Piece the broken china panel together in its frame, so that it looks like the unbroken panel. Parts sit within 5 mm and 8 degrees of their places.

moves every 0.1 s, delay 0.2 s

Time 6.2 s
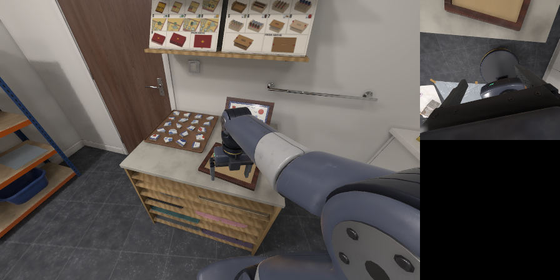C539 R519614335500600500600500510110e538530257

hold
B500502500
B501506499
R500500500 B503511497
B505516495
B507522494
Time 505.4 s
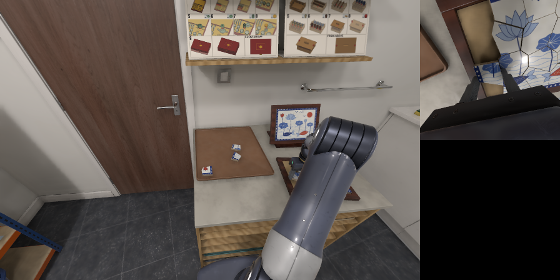C539 R610662370501600500600499499051e571555312

R500499499
hold
hold
R499498500
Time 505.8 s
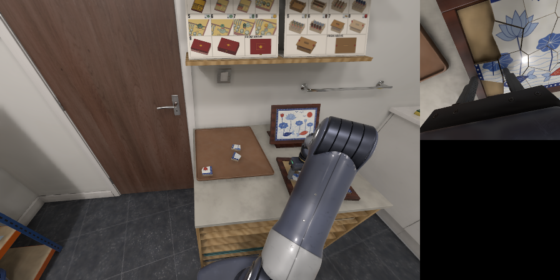C539 R610662370501600500600499499060e571555312

R499494500
R499489500
R500486499
R500485499
R501488499
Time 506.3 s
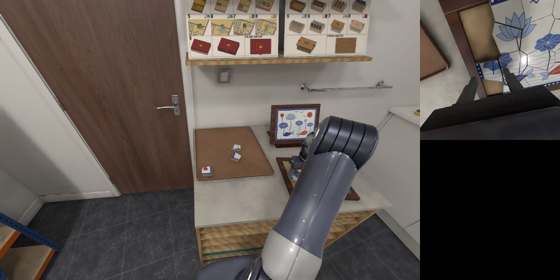C539 R610659370501600500600499499060e570553311

R500493499
hold
hold
R500499500
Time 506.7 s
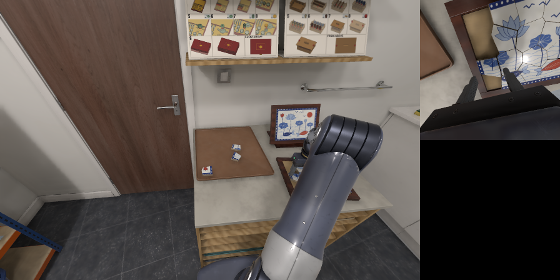C539 R610655370501600500600499499060e570552310

hold
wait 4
R495499503500500500513
R490498508500501500500
R483498515
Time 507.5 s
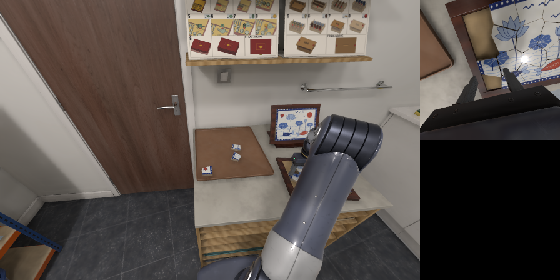C539 R609655371501600500600499499062e569552310

R476499521500501500500
R469499527500501500500
R464498530500502500500
R462498531
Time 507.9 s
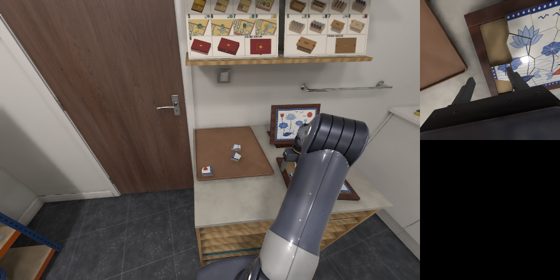C539 R599655380501600500600499498073e565554315

R462499531500502500500
R461499533
R461498533501502500500
R460497533
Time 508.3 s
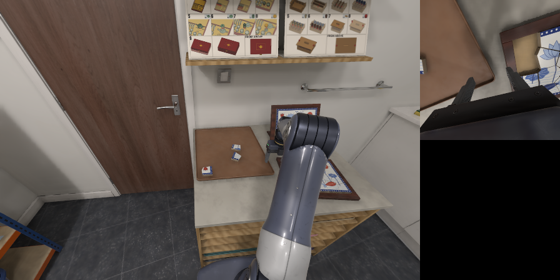C539 R583654394501600499600499495073e558558323

R460498532500502501500
R460500533500502501500
R459502535501502500500
R460503533
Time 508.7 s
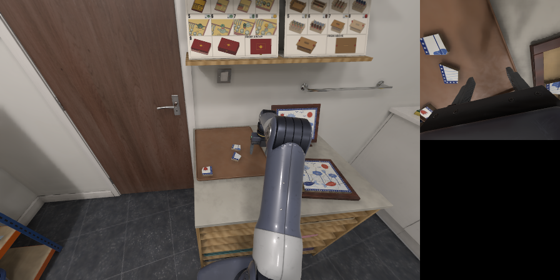C539 R565654409501600499600499492073e550565331

R463505529500501500500
R469507525
R476509522
R483509516501500501500
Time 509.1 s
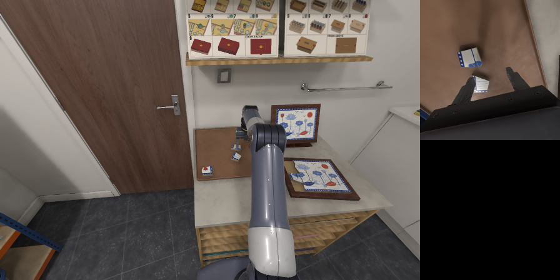C539 R549656422501600499599499490073e542578341

R488510511
R493509507
R496508504
R498504501
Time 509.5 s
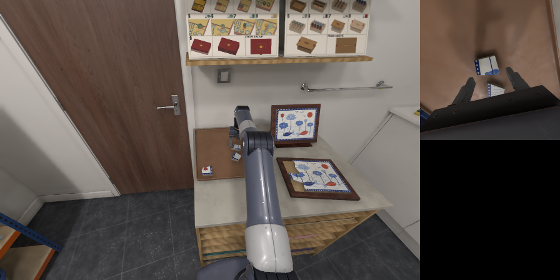C539 R543661428501600499599499490073e540587345

hold
hold
hold
hold
hold
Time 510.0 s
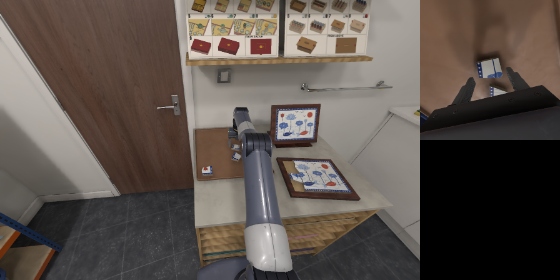C539 R542662428501600500599499490073e539588345

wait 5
R501500499
R501502499
R501503499
R500504499
R500505499
R500505499
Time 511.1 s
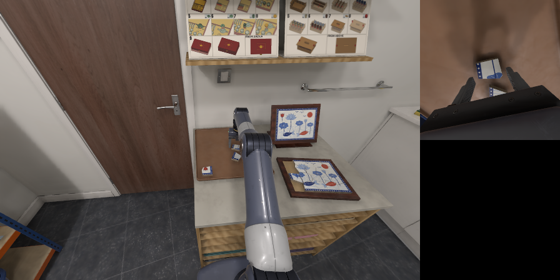C539 R543663428501600500599499490073e540588345

R500505499
R500504499
R500503499
hold
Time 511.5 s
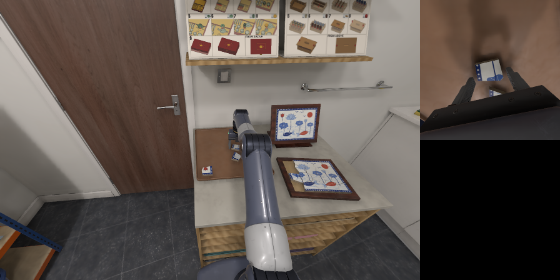C539 R542666428501600500599499490073e540589346

hold
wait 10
R500498498
hold
R500498498
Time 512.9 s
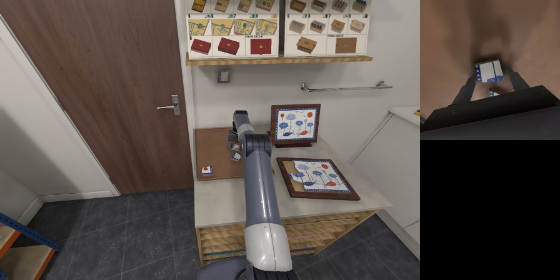C539 R542667428501600500599499490073e540589346

hold
R500498499
R500499499500500500473
hold
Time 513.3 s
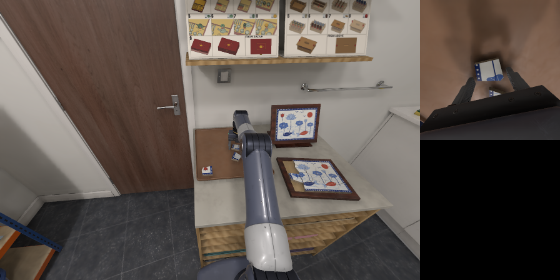C539 R542666428501600500599499490073e539588345

hold
hold
hold
hold
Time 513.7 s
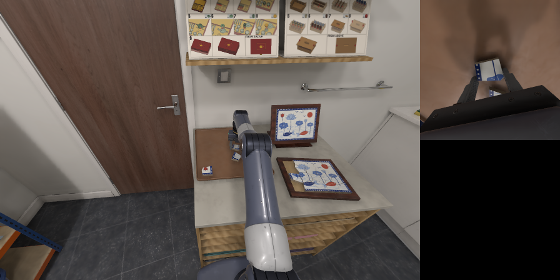C539 R542666428501600500599499490056e539588345

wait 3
R500498499
R501496499
R501492499
R501490499
R500489500
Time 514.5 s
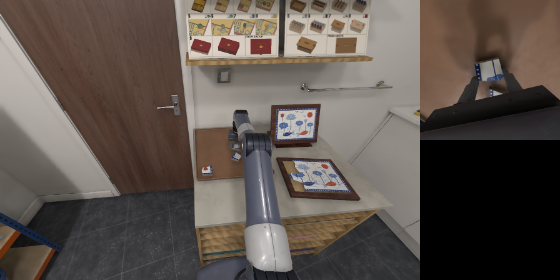C539 R542665428501600499599499490056e540588345

R500490500
R500494499
hold
hold
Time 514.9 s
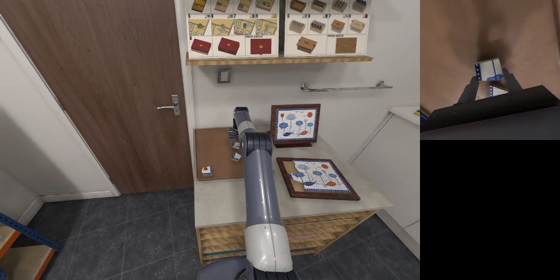C539 R542661428501600500599499490056e540587345

R501495498
R503491496
R509488493500498500500
R516486489500497500500
R524485483500497500500
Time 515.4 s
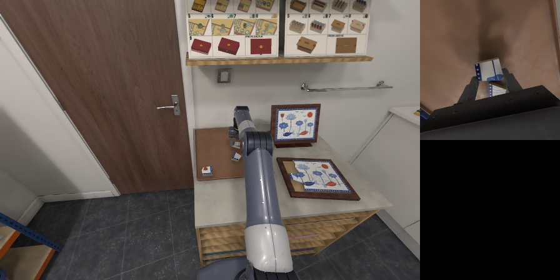C539 R543659427501600500600499490056e540584344

R530486478500496500500
R533489476500496500500
R535491475500496500500
R535493475500496500500
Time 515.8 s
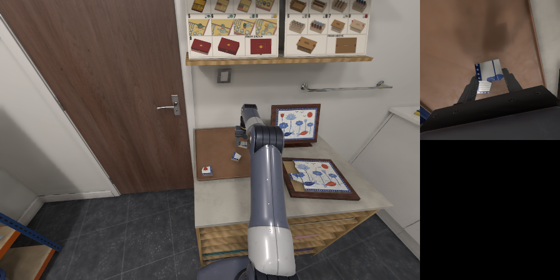C539 R554653419500600500600499496056e546572337

R535495475500496500500
R534497476500496499500
R535498476500496499500
R535499476500496500500
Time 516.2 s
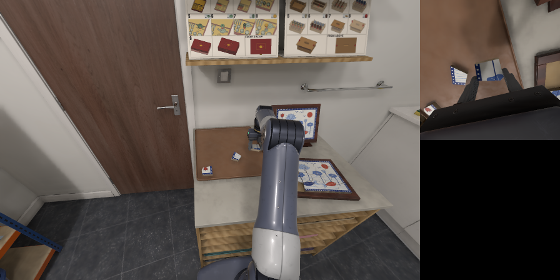C539 R570651409500600500600500502056e553564330

R535500474500496500500
R535501473500496500500
R536502472500496500500
R534502475500496500500
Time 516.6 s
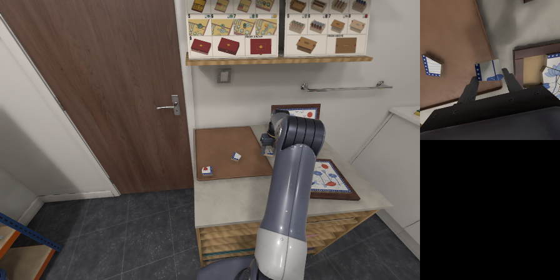C539 R585651398501600500600499508056e560560324

R532503478500496499500
R530504479499497499500
R525504481499498500500
R520505485500499500500
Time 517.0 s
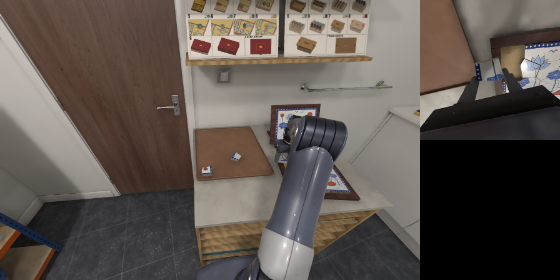C539 R600653388501600500599499515056e566558319

R517506488
R513507490
R509507492
R504506496
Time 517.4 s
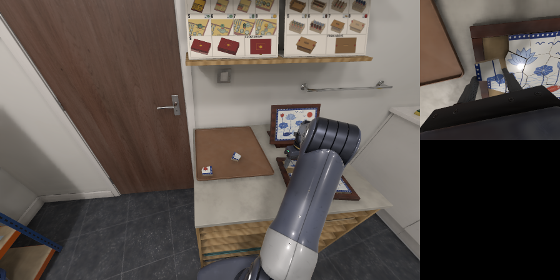C539 R609656382501600500599499516056e571558317

R502505498
R501503498
R500501499
R500500500
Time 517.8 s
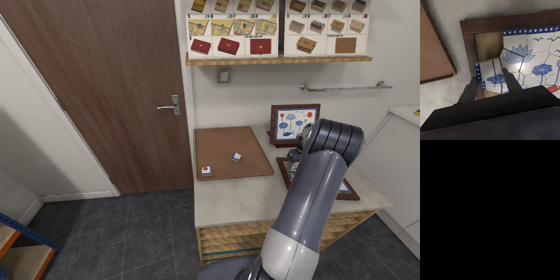C539 R611659380501600500599499516056e572559317

hold
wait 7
R499500499
R499501498
R500502499
